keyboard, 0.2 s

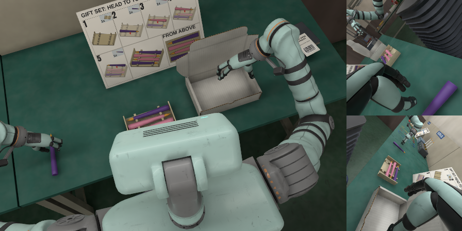R 150 865 543, 0 100 0, -100 0 3, 81, tips 13 -10 103, 18 89 104, 3 89 105. L -457 991 359, 2 100 3, -98 2 -19, 21, tips 13 -23 104, 18 -56 106, 4 -56 105. Base. Camera 1065, -5 90 43, 100 5 0

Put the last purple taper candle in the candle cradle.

L> a14 f11 s4 k1 e4
